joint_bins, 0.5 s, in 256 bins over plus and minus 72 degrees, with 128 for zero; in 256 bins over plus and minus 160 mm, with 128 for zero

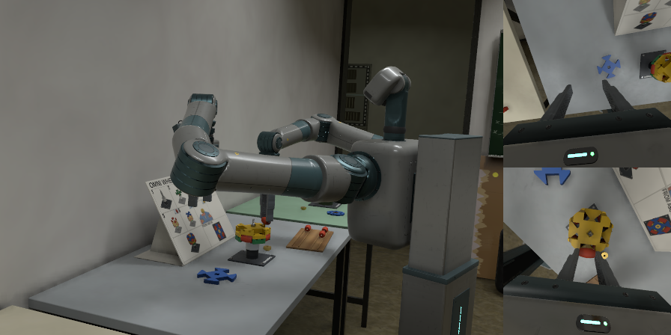R joints 104 7 -96 108 -78 82 -146, 470 74 149, 0 0 -100, 91 -42 0, 39. L joints 116 80 -87 125 -70 110 -111, 400 444 263, 0 0 -100, 34 -94 0, 75. Torso joints 655. Base. Camera -627 1360 540, 67 -73 -13, -73 -68 4

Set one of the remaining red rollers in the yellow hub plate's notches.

126 128 127 128 126 127 128 58 128 128 128 128 128 128 128 149 128 128 128 128
